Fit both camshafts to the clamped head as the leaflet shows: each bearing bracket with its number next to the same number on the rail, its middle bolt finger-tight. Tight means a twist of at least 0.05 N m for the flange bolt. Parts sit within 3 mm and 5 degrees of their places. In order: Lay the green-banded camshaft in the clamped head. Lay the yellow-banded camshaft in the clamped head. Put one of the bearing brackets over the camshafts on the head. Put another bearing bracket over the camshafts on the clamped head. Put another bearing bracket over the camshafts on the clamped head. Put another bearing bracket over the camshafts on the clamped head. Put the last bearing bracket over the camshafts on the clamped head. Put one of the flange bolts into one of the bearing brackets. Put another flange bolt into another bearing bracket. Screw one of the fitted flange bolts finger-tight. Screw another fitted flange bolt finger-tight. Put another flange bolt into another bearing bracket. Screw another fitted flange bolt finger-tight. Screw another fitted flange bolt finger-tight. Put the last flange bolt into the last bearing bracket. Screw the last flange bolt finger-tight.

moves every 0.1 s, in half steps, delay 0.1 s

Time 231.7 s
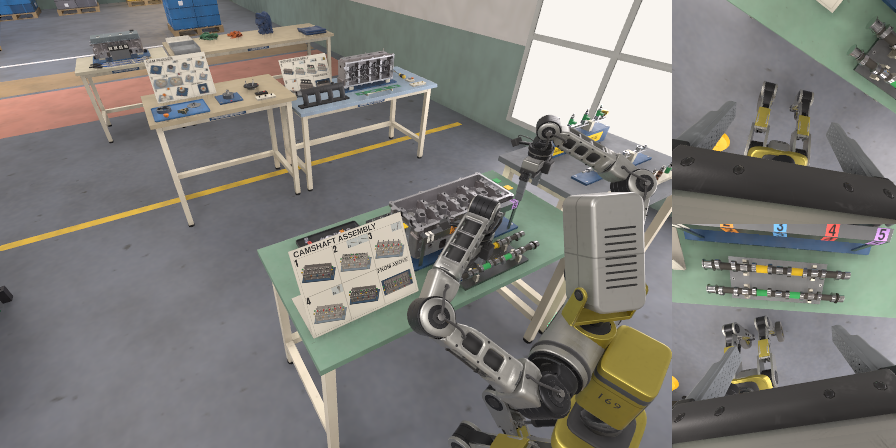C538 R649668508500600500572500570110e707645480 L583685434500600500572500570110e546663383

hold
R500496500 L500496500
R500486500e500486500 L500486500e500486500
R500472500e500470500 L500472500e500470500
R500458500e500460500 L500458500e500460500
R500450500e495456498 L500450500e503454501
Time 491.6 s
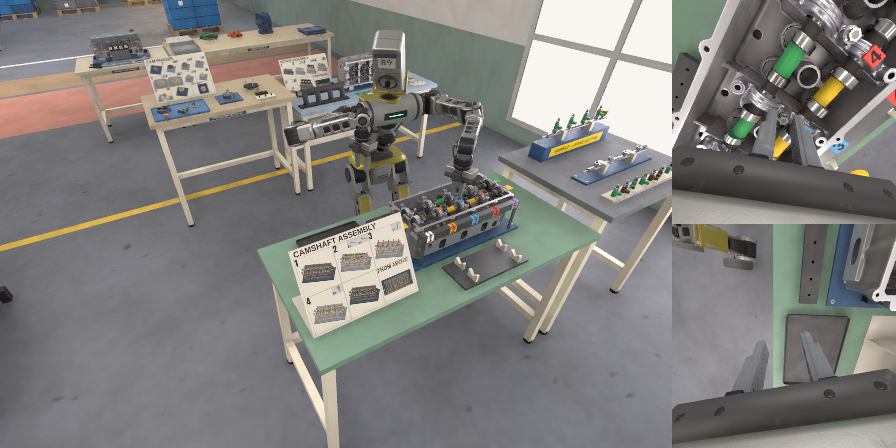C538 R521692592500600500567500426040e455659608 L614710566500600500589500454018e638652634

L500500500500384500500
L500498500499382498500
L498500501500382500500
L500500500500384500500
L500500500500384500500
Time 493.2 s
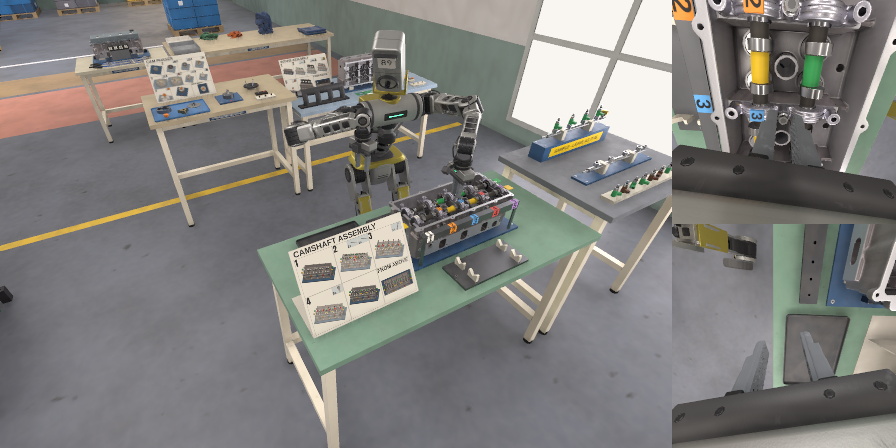C538 R521692592500600500567500426040e455660608 L614710566500600500470500595018e635647634

hold
L502502499
hold
hold
L500500500500500500482
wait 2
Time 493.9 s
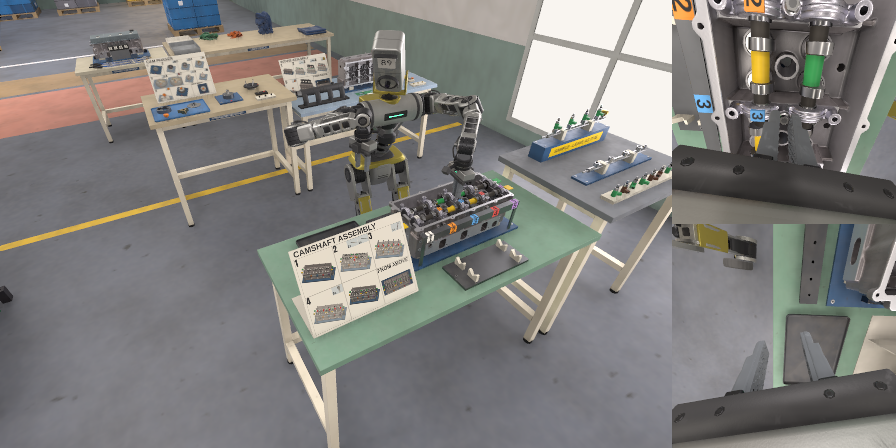C538 R521692592500600500567500426040e455660608 L614710566500600500470500595009e635647634

hold
hold
L500500500500530500500
L500502500500576500500
L500502500500606500500
L500500500500614500500
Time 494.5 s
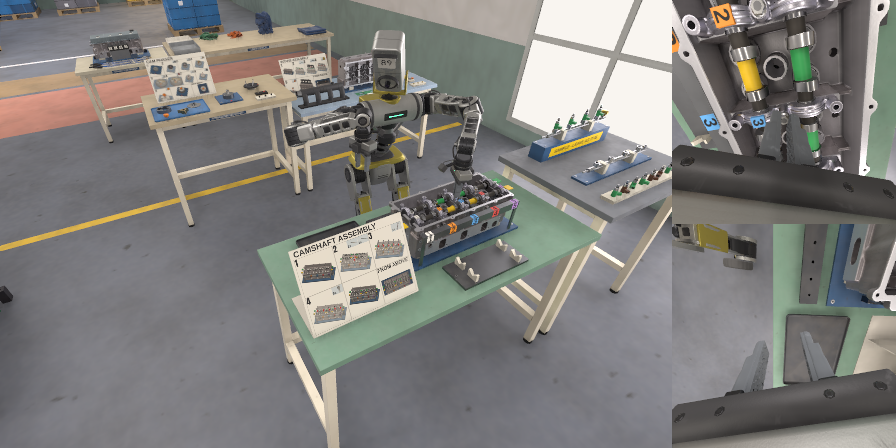C538 R521692592500600500567500426040e455660608 L614710566500600500517500599009e636649634

L500500500500616500500
L500500500500616500500
L502500499500616500500
L502500499500616500500
L502500499500616500500
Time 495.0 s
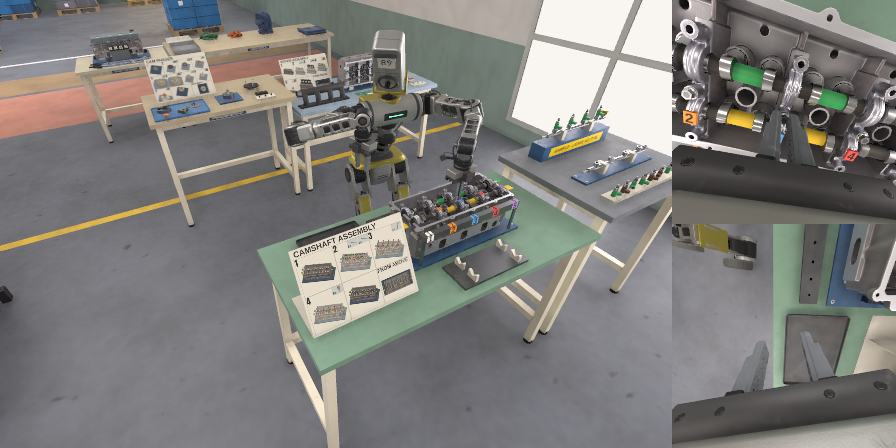C538 R521692592500600500567500426040e455660608 L614710566500600500595500530009e637651634

L502500499500616500500
L502500499500616500500
L502500499500616500500
L500500500500616500500
L501500502500616500500
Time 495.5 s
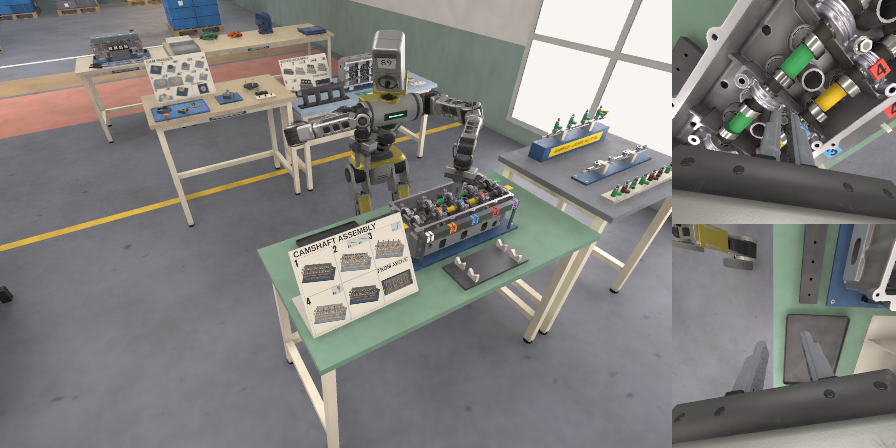C538 R521692592500600500567500426040e455660608 L614710566500600500571500430009e638654634

L501500502500616500500e503500501
L503500501500616500500e503500501
L502502499500616500500e500504500
L502502499500616500500
L502500499500616500500
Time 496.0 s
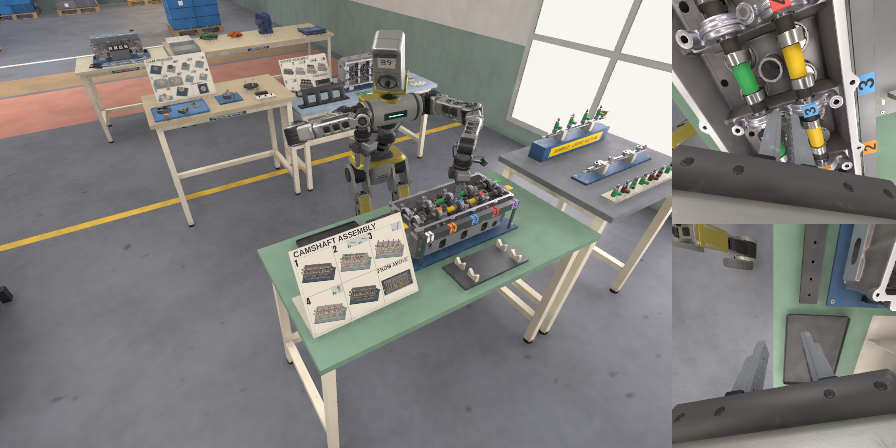C538 R521692592500600500567500426040e455660608 L614710566500600500471500404009e638655633

L502500499500616500500
L502500499500616500500
L502500499500616500500
L502502499500616500500
L502502499500616500500
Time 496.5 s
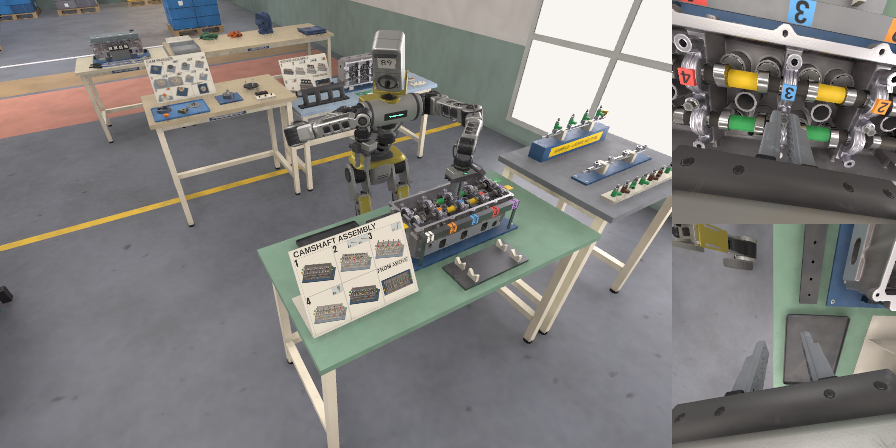C538 R521692592500600500567500426040e455660608 L614710566500600500402500482009e639656633

L502502499500586500500
L502502499500540500500
hold
hold
L502502499500498500514
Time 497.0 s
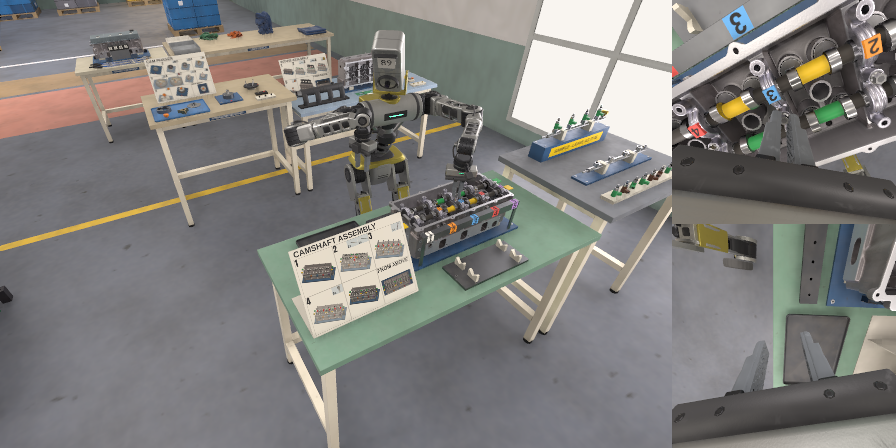C538 R521692592500600500567500426040e455660608 L614710566500600500402500521009e639657633

L502502499500498500509
hold
L497500499
L497500499500490500500
L498500501500448500500
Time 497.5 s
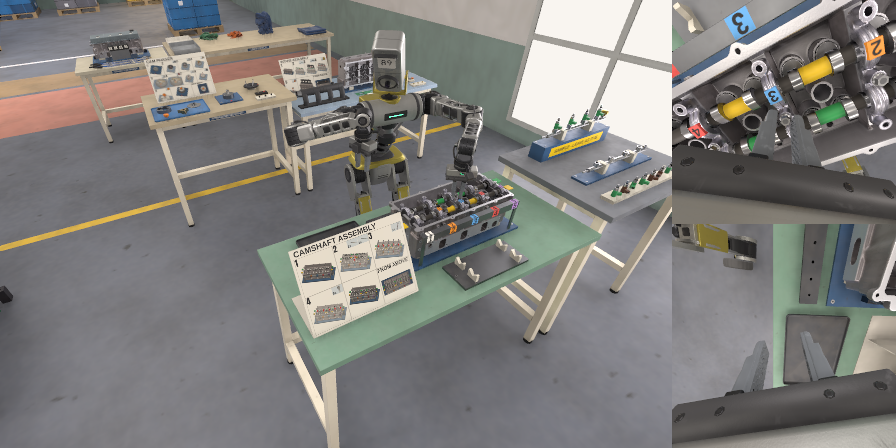C538 R521692592500600500567500426040e455660608 L614711566500600500402500518018e638657633

L498500501500406500500
L500500500500386500500
L500500500500384500500e499488503
L500500500500384500500
L500498500500384500500
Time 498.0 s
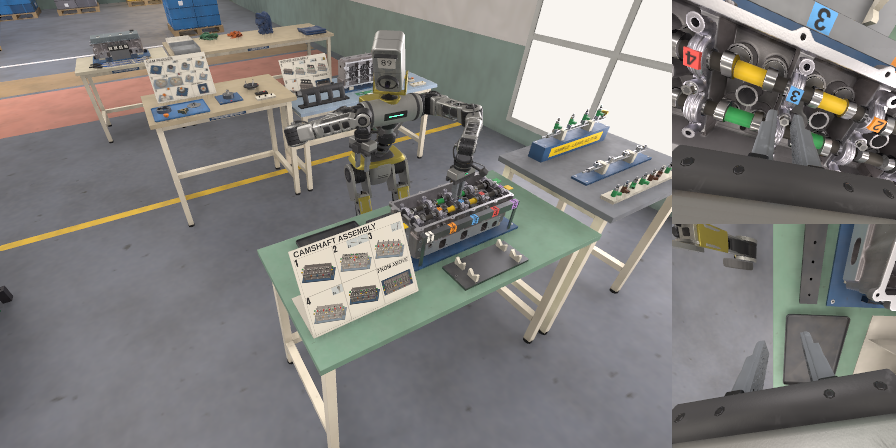C538 R521692592500600500567500426040e455660607 L614711566500600500432500427018e638655633

L500498500500384500500
L500500500500384500500
L500500500500384500500
L500500500500384500500
L500500500500382500500
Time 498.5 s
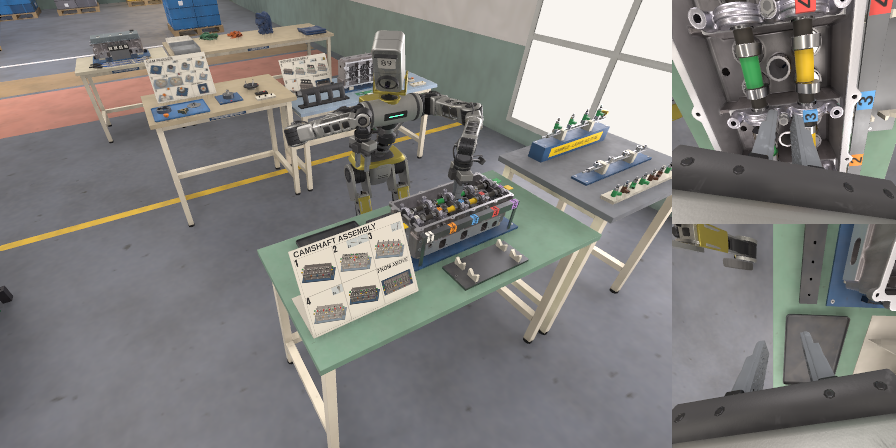C538 R521692592500600500567500426040e455660607 L614711566500600500533500406018e638654634

L500500500500382500500
L500500500500384500500
L500500500500384500500
L500500500500384500500
L500498500500384500500
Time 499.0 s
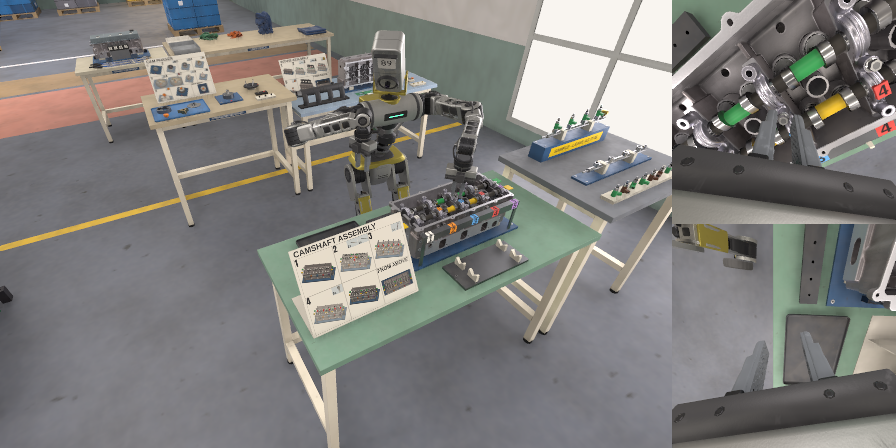C538 R521692592500600500567500426040e455660607 L614711566500600500599500486018e638653634

L500498500500384500500e494484501
L500500500500384500500e494484501
L500502500500384500500
L500500500502384499500
L500500500500384500500
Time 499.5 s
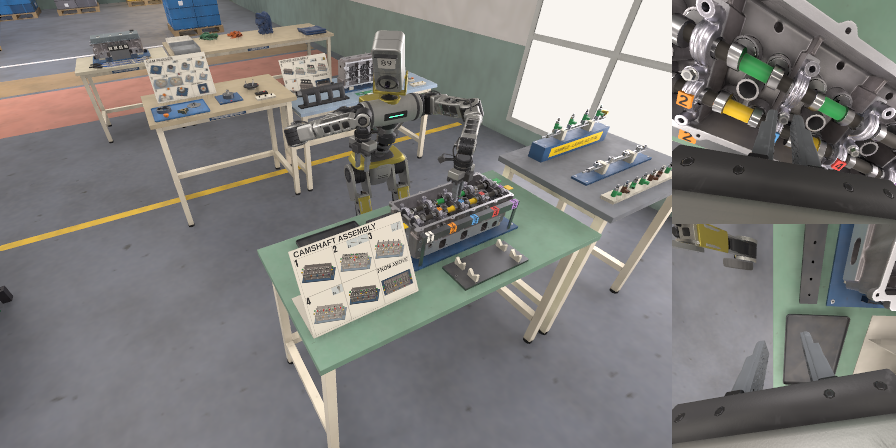C538 R521692592500600500567500426040e455660607 L614711566500600500558500581018e636650634

L500500500500384500500
L500500500500384500500
L500498500500394500500
L500498500500436500500
hold
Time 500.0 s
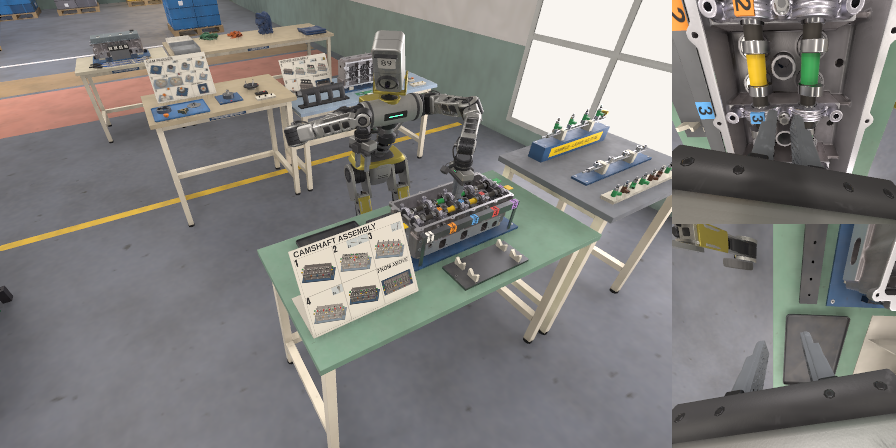C538 R521692592500600500567500426040e455660607 L614710566500600500470500595018e636648634

hold
L500502500500500500482
hold
hold
L500502500500530500500
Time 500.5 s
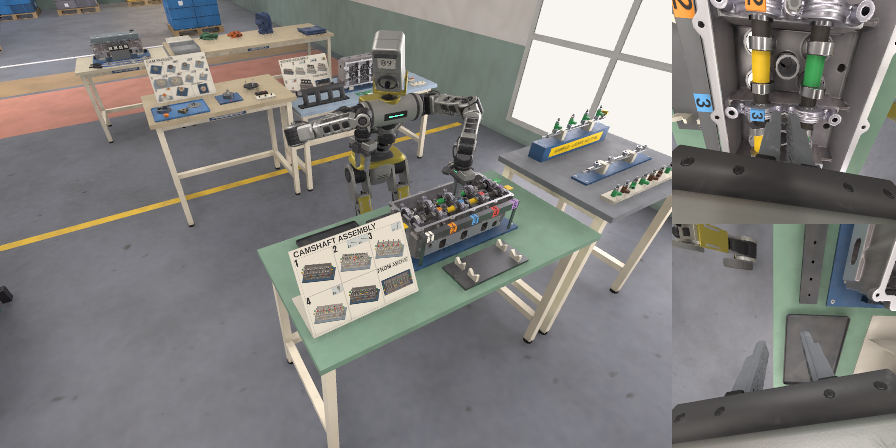C538 R521692592500600500567500426040e455660607 L614710566500600500469500595009e636648634

L499502498500578500500
L499502498500608500500
L500502500500616500500
L500502500500616500500
L497502499500616500500
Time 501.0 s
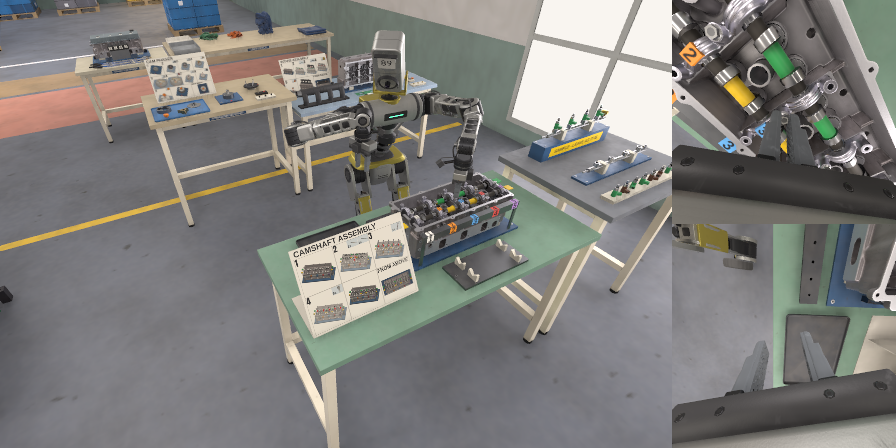C538 R521692592500600500567500426040e455660607 L614710566500600500557500582009e637650634

L497502499500616500500
L498502501500616500500
L498504501500616500500
L499504503500616500500e504502498
L501504502500618500500
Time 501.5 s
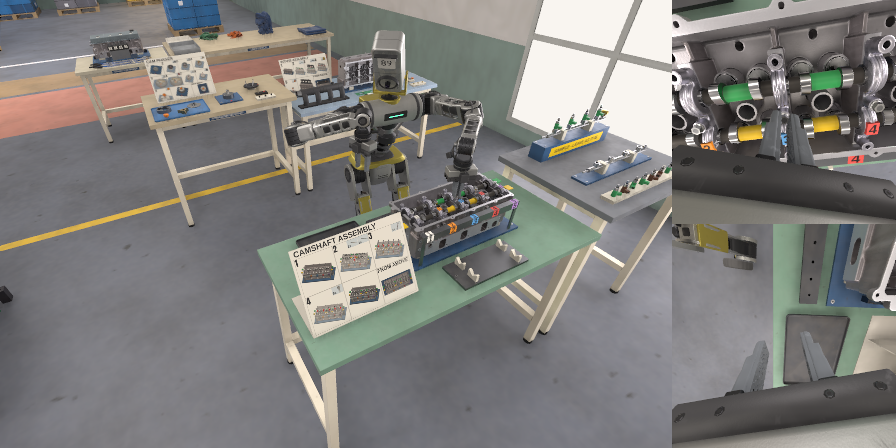C538 R521692592500600500567500426040e455660607 L614710565500600499600500499009e638652634

L501504502502618499500
L501504502502616499500
L501504502500616500500
L501504502500616500500
L500506500502616499500
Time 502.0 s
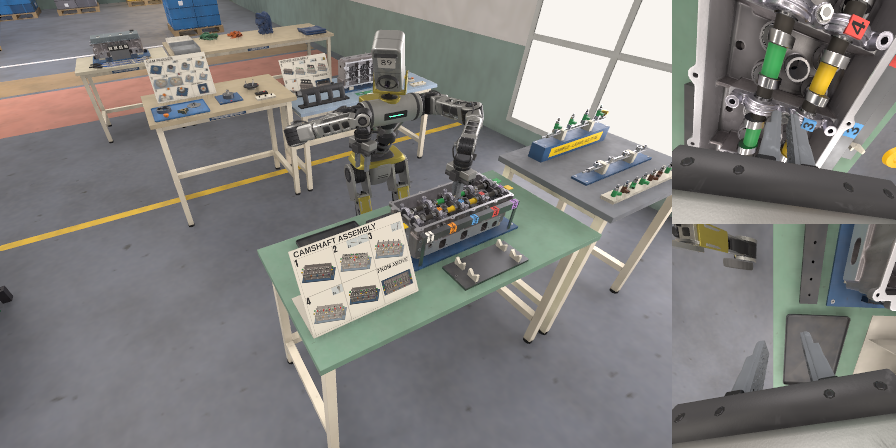C538 R521692592500600500567500426040e455659608 L614710566500600499535499406009e639654634

L502506499502616499500
L502504499500616500500
L502504499500616500500
L502506499500616500500
L502506499500616500500
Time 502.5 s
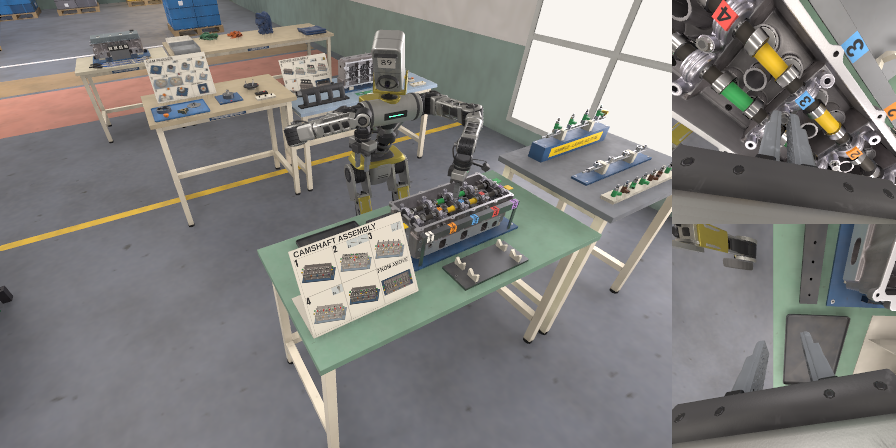C538 R521692592500600500567500426040e455659608 L614710566500600500433500426009e639656633

L502506499500616500500
L502506499500616500500
L501506497500616500500
L501506497500586500500
L501506497500540500500
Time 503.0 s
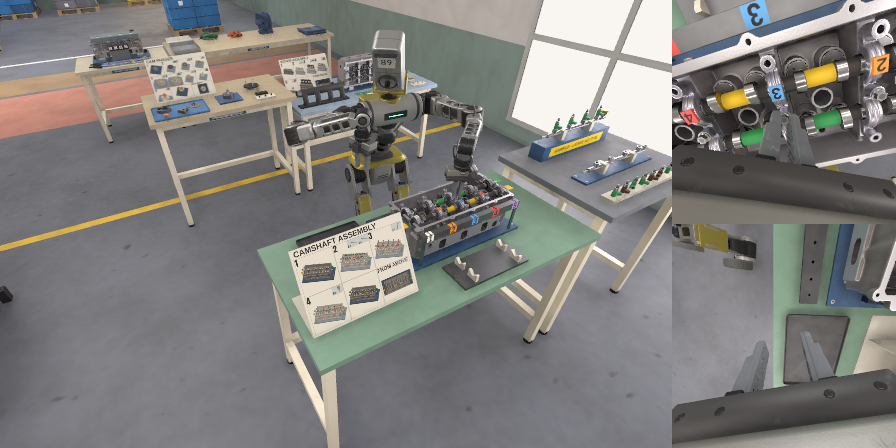C538 R521692592500600500567500426040e455659608 L614711566499600500401499511009e639657633

L501506497499512498500
hold
L500500500500500500500
hold
hold
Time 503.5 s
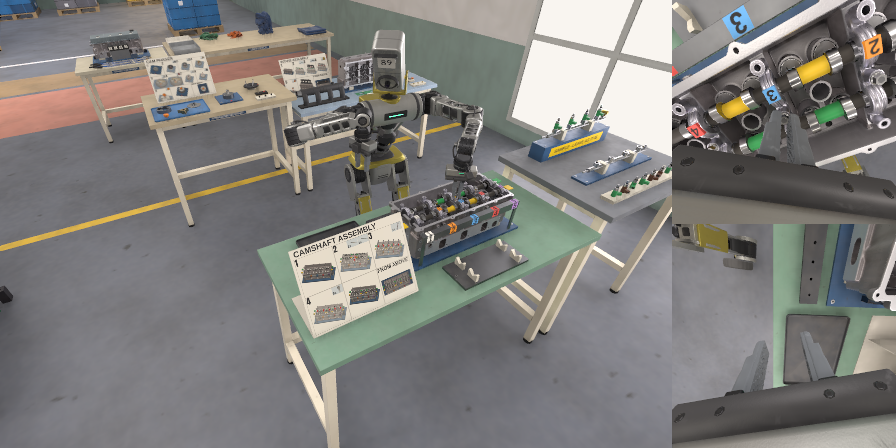C538 R521692592500600500567500426040e455660608 L614711566500600500402500520009e639657633

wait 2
L499500498500500500531
hold
L500502500
hold
L503486501
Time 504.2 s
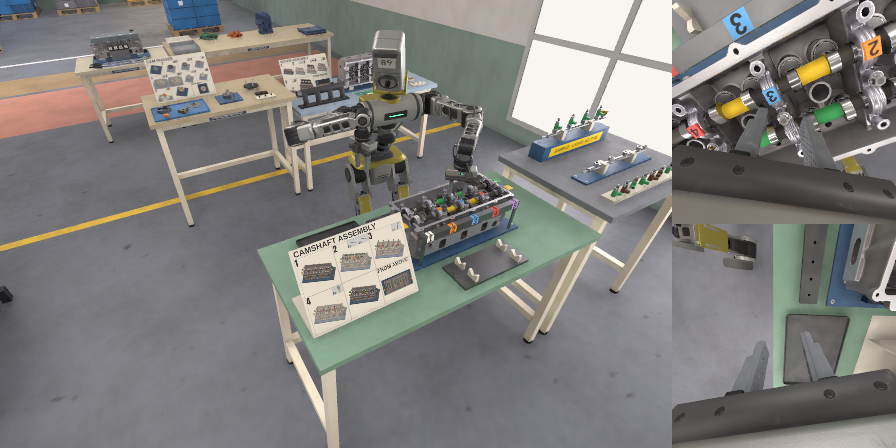C538 R521692592500600500567500426040e455659608 L614711566500600500402500520040e639657633

L502456504
L509440522
L528450560500498500500
L544468592500494500500
L546480607500492500500
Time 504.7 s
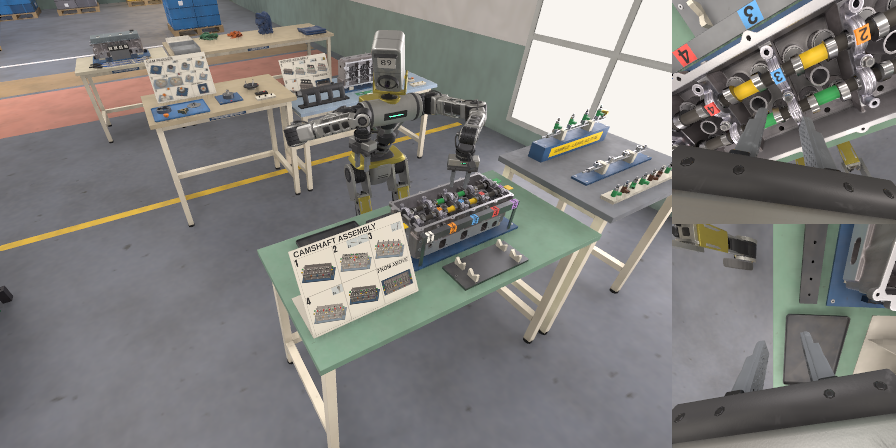C538 R521692592500600500567500426040e455659608 L618700574500600500402500519040e652651642

L544488609501492502500
L547492610503492501500
L552492611502492499500
L550490611502492499500
L545488611503494501500e554500601
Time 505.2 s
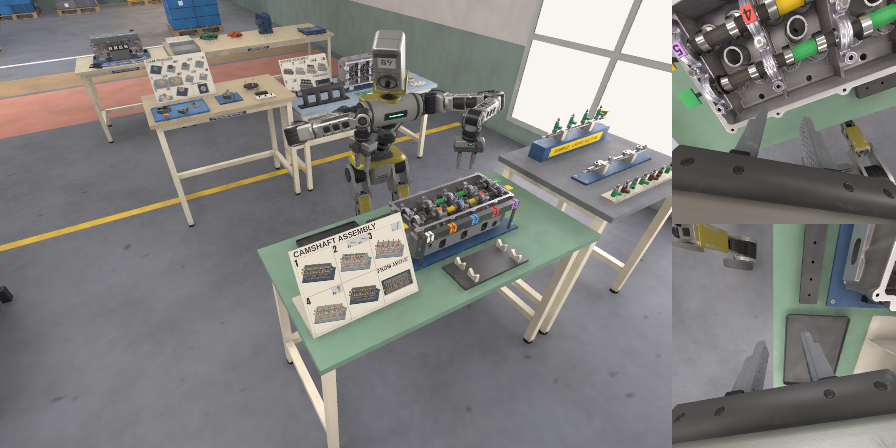C538 R521692592500600500567500426040e455659608 L631697604500600499401500512040e673651666

L542488613503494501500e547502604
L541490611503492501500e538510605
L540492605502492499500
L534494590502494499500
L526494567503496501500
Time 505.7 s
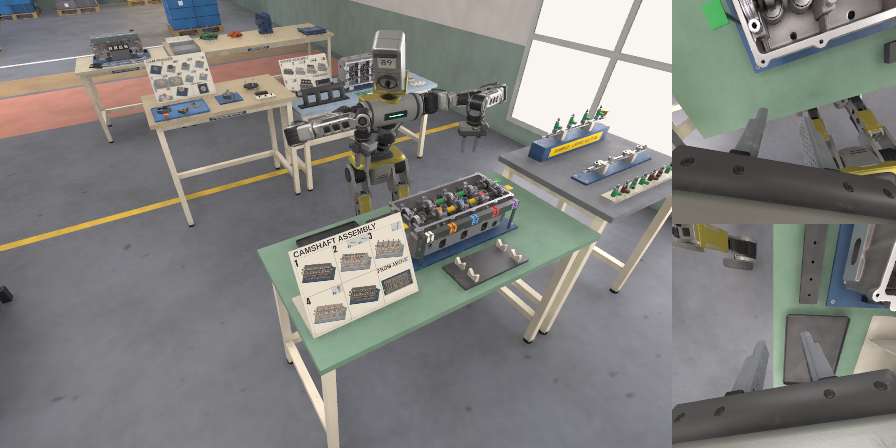C538 R521692592500600500567500426040e455660608 L642694633500600499400500505040e683654693

L518496542
L508498518
L502498506500498500500
hold
L500500500
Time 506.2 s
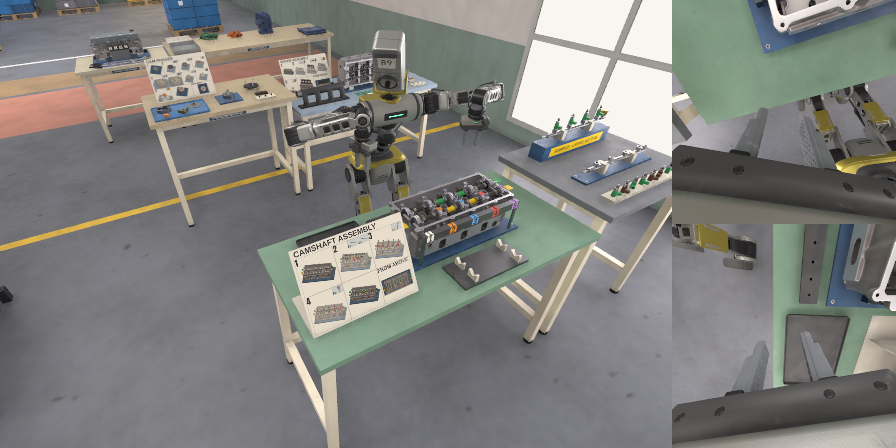C538 R521692592500600500567500426040e455660608 L645693641499600500400499503040e683655700

hold
hold
hold
hold
hold
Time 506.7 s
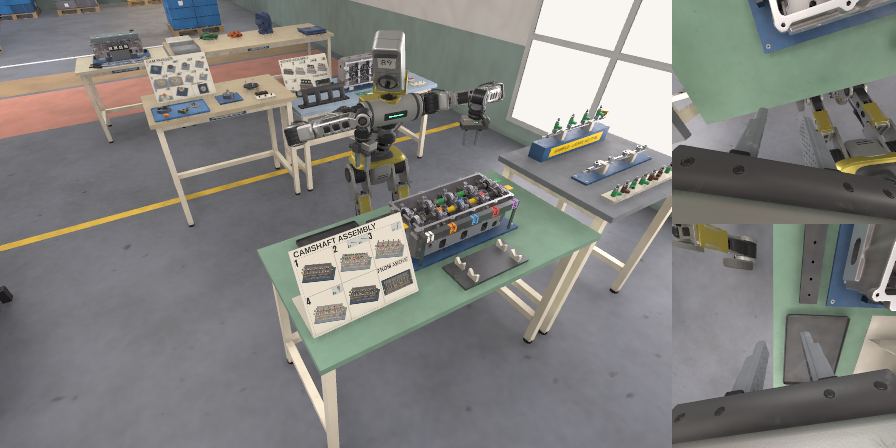C538 R521692592500600500567500426040e455660608 L645693641499600500400499503040e683655699

hold
hold
hold
hold
hold
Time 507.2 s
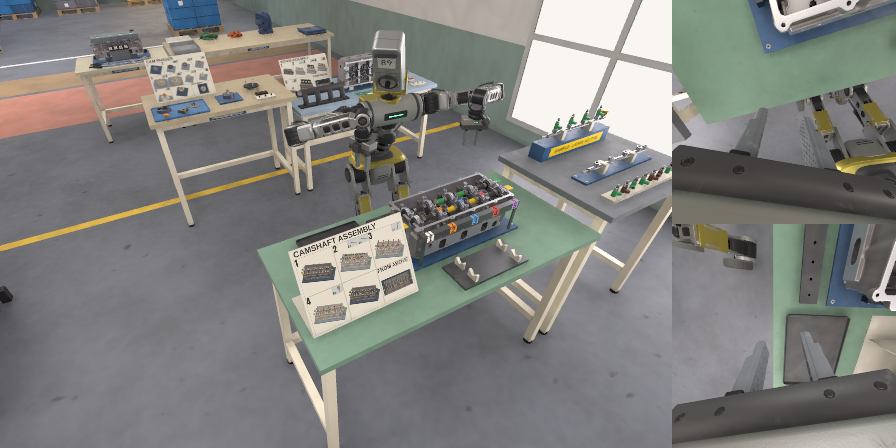C538 R521692592500600500567500426040e455660608 L645693641499600500400499503040e683655699

done
